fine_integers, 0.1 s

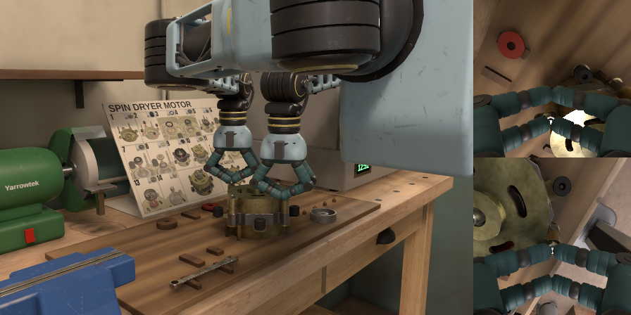R 324 -54 92, 0 -1 -100, -89 -45 0, 0, tips 19 -8 109, 19 9 109, -19 5 108, -19 -6 108. L 484 -88 92, 0 0 -100, -82 -57 0, 0, tips 19 6 109, 19 -6 109, -19 -9 110, -19 7 109. Base. Camera -135 573 318, 67 -72 -18, -74 -68 0
32372,-5413,9181,26680,-16487,104,31,1858,-771,10863,1857,879,10895,-1857,490,10790,-1857,-592,10763,48416,-8789,9241,27818,-14596,-58,0,1855,635,10851,1857,-649,10888,-1857,-943,10956,-1857,713,10874,0,0,0

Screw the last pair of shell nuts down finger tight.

32554,-5033,9036,25288,-18567,82,0,1859,-232,10469,1857,-129,10223,-1857,-293,10197,-1857,186,10171,48137,-8999,9170,26603,-16661,41,0,1855,435,10760,1857,-431,10692,-1857,-486,10729,-1857,497,10720,-8,10,4
